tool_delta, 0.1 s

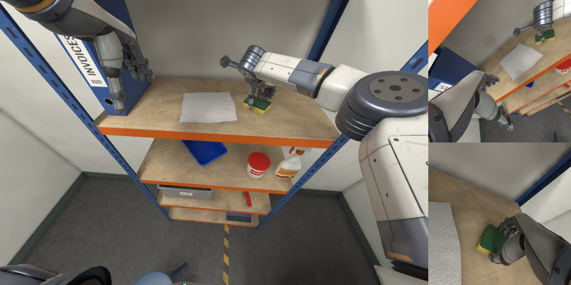R 168 311 509, 9 99 11, 62 -15 77, 54, tips 15 11 125, 21 80 125, 4 79 126, -12 80 122, -28 81 109. L -152 135 262, 0 100 0, -8 0 -100, 96, tips 15 12 123, 21 -106 124, 4 -106 125, -13 -107 122, -28 -104 102. Camera 1639, 0 74 67, 100 0 0

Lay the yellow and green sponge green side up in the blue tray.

R500500500500500500485t500504500i500498500m500499500r500494500l500495500
